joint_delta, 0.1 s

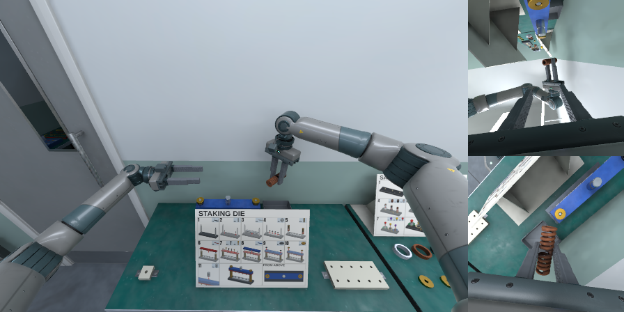R joints 89 33 -85 87 -91 94 -75, 677 -190 1084, 0 1 -100, 78 63 1, 30. L joints 45 42 -41 83 142 -66 -80, 647 137 1138, 0 -100 0, 100 0 0, 62. Torso joints 809. Base. Camera 146 0 1554, 84 -1 -55, -1 -100 0

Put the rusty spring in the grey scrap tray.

R495510495483493496378495 L507529493502513486499503 B500500500
